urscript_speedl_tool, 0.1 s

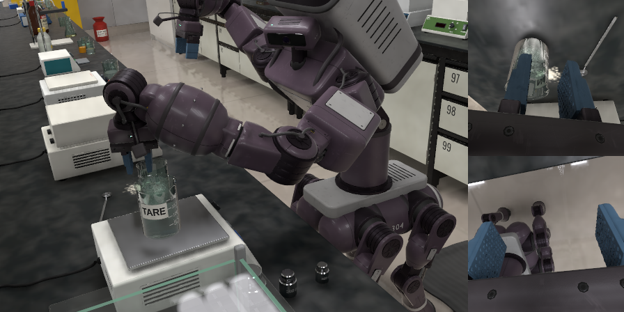R -183 348 1617, -17 98 -8, -42 0 91, 94. L -231 432 936, -2 99 16, -99 0 -11, 30. Camera 574, -3 42 91, 100 7 0

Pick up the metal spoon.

speedl(in_tool([0.000, 0.000, 0.000, 0.00, 0.00, 0.00]), a=5) # right
rq_move(0) # right
speedl(in_tool([-0.015, 0.125, 0.048, 0.00, 0.00, 0.00]), a=5) # left
rq_move(173) # left
